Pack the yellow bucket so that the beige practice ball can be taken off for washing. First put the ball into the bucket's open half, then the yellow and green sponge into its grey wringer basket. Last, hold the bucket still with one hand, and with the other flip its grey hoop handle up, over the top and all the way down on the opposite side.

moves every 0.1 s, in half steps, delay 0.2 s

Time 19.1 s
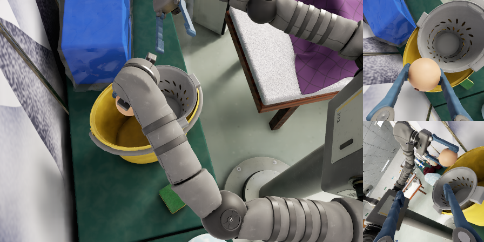C567 R501678388513515402425566500112e569670417 L466694346478593528580534451072e528660264

R500500500 L497500499
hold
hold
hold
hold
L490526491499494494500
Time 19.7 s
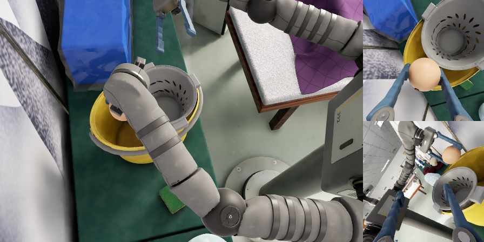C567 R501678388513515402425566500112e569670417 L462696343479594527584532455072e528660265

L479554483500488489500
L473586479498482486500
L474600481497478484500e498550525
L482610488498476481500
L489614496497474479500
L496616502498472481500
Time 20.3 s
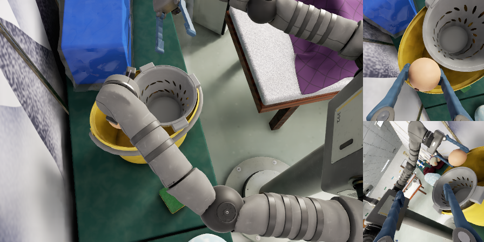C567 R501678388513515402425566500112e569670417 L459708341484596525589525463072e527665268

L501614506498472481500
L503614507499472483500
L506616508497472484500
L508616508496474486500
L507614506496476491500
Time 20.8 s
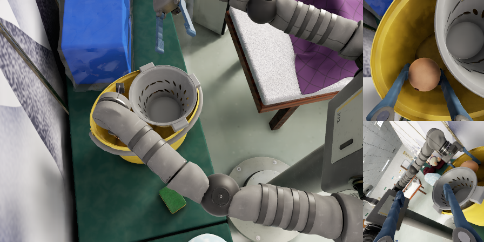C567 R501678388513515402425566500112e569670417 L457733341494598521598510482072e528676277

L505608502494480496500
L506600499491486500500
L506586499490492502500
L504572498491496504500
L503558497491500504500
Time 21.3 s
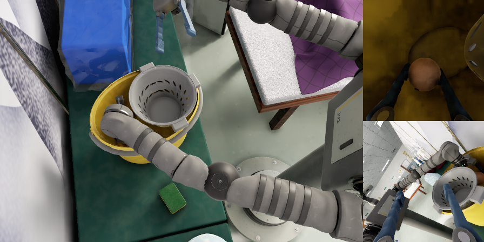C567 R501678388513515402425566500112e569670417 L459757342498598517600503498072e532686287

L503546497493500503521
L501528497
hold
hold
hold
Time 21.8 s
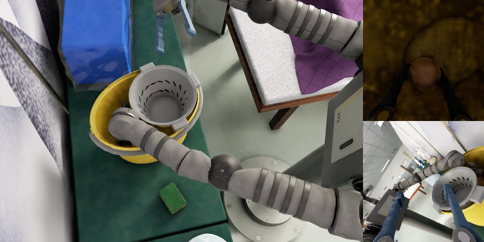C567 R501678388513515402425566500112e569670417 L460770341496599511600504499072e535691294

L500500500
hold
hold
hold
L499476503504500498500
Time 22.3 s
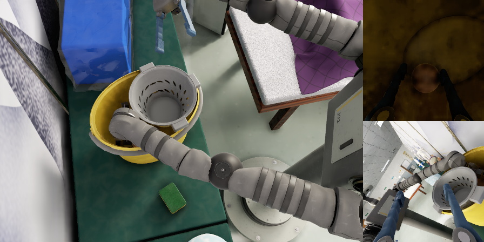C567 R501678388513515402425566500112e569670417 L460770341495599511600505499094e535691294

L497450503507500497500
L494418505510502498500
L493400503512506497500
L492382501511514500500
L492372497509522505500e480450450
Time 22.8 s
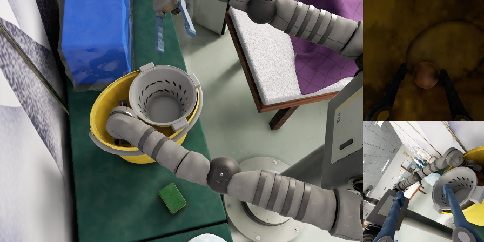C567 R501678388513515402425566500112e569670417 L459763342496599514600504499094e533688290

L495364494507528510500e481450443
L494364492505530515500
L496364491504532518500
L498364490501532522500
L505364496502532523500
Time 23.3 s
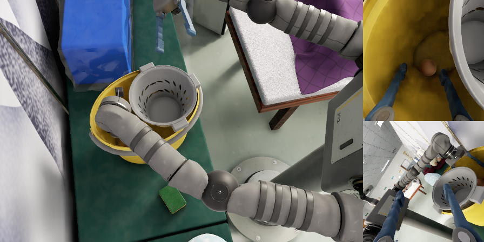C567 R501678388513515402425566500112e569670417 L457736341494598521598509484094e529678278

L514366502502530523500
L528372509503528521500
L539384509501520517500
L545424482499500503500
L543466450495480489500e502484451
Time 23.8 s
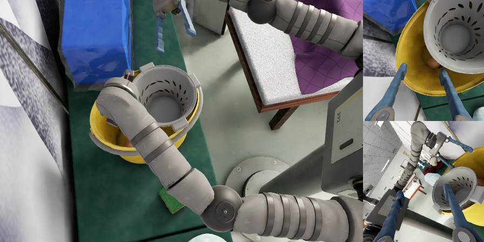C567 R501678388513515402425566500112e569670417 L459706341482595525589526463094e527665267

L541498425494466481500
L541510416492460477500
L544516412492458477500
L544520412490458478500
L544528412490458478500
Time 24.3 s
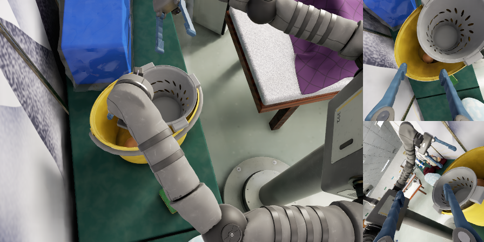C567 R501678388513515402425566500112e569670417 L468697331484597520594521473094e528660255

L544536412488460477500
L547552413486460478500
L548568415484460479500
L549586423484460479500
L548600431485462481500e509556457
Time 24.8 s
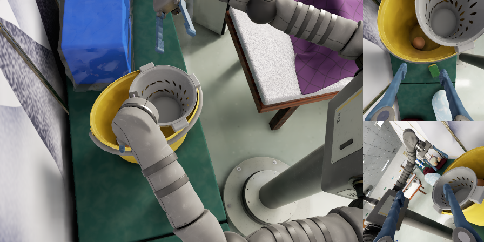C567 R501678388513515402425566500112e569670417 L478704312494599509600506502094e529662242

L547610438486464482500
L545616445489466485500
L544620452493466490500
L542622457495468494500
L537616464498470496500
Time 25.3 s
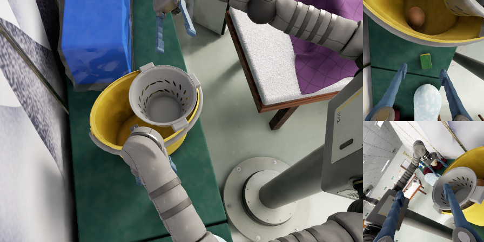C567 R501678388513515402425566500112e569670417 L488725297506600499595494530094e532673231

L533606470502474499500
L527592477503478501500e528568465
L522576481503482501500
L515550489
hold
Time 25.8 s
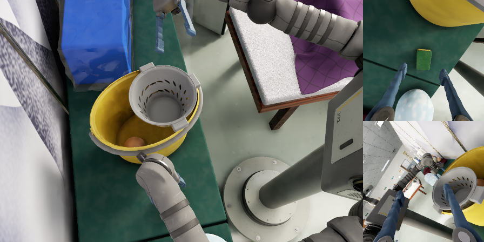C567 R501678388513515402425566500112e569670417 L496749290509600500586492550094e537689222

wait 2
L500500500
hold
L500514500
L501536502500502500500
L502560504
